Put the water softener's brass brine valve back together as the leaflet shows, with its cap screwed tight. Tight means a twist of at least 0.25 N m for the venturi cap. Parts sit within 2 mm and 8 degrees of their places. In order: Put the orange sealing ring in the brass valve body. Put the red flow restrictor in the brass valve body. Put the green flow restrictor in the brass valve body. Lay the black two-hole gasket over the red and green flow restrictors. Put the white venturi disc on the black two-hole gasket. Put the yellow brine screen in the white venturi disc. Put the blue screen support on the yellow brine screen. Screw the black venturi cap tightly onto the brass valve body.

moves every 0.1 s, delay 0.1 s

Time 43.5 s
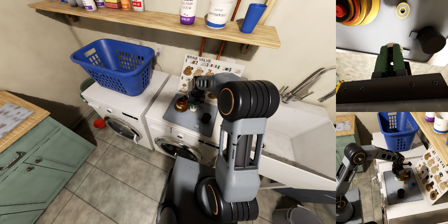C555 R544647367501600500600499491008e549553295

R477493533501535501500
R478495531501533500500
R480496528500529500500
R486499520500521500500
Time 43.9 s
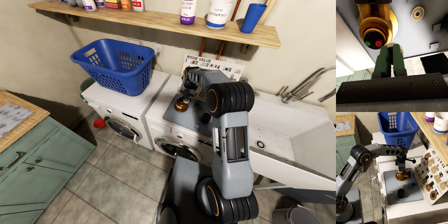C555 R535644381500600500582500443008e545562303

R492502513501513500500
R496502506501506500500
hold
hold
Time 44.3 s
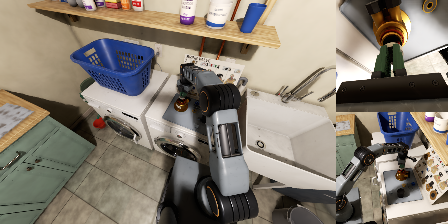C555 R531644388500600500567500426008e543567308

hold
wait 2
R501500500
R501501500
R501503500
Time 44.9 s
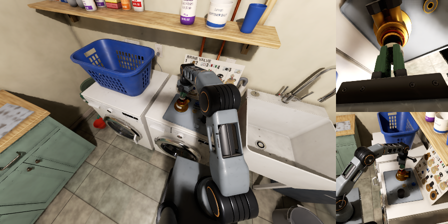C555 R531644388500600500568500426008e543567308

R501504501
R501505501
R500505500
R499505499
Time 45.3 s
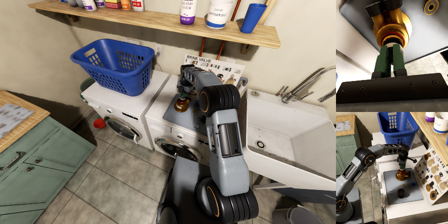C555 R531646388500600500568500426008e543568308

R499505500
R500506500
R500506500
R500504500
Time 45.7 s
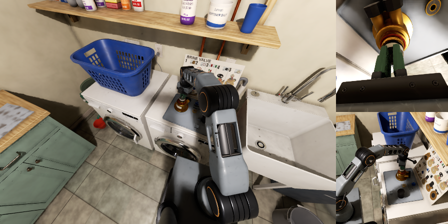C555 R531649388500600500568500426008e543569309

R500502500
hold
hold
R500500500
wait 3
R500500500500500500510
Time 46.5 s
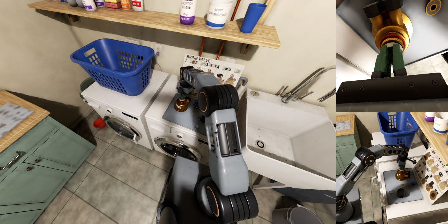C555 R531649388500600500568500426008e543569309

hold
hold
hold
hold
hold
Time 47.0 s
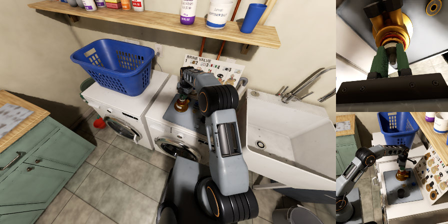C555 R531649388500600500568500426018e543569309

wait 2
R500493500
R501484499500499500524
R505476496500497500500
R511476493500494500500
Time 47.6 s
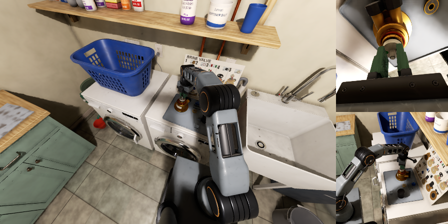C555 R531645387500600500569500427018e543568308

R519490489500490500500
R526508485500486500500
R529521484500484500500
R529527485500483500500
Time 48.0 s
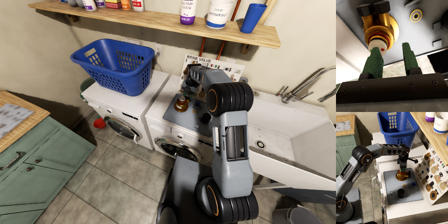C555 R540643382500600500580500440042e546562304

R527532485499484500500
R525536485499486500500
R520538488500489500500
R515536492500492500500
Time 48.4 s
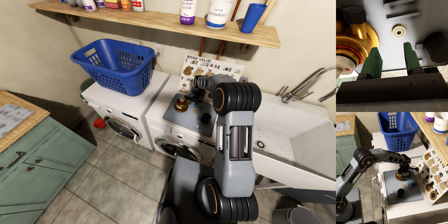C555 R551657376500600500591500459042e551562304

R509528496500496499500
R504517499
R500508500500499500500
hold
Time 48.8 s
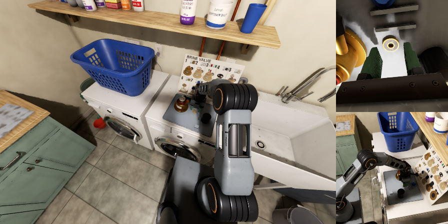C555 R554668374500600500593500464042e553565307

hold
hold
R500504501
R499508501
R499512501
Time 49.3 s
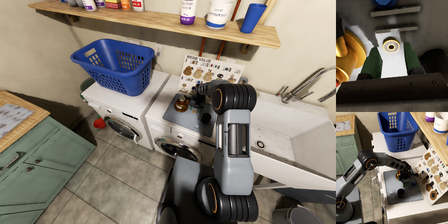C555 R554669374500600499594500465042e553566308

R500512501
R500511501
R500507501
R500503500
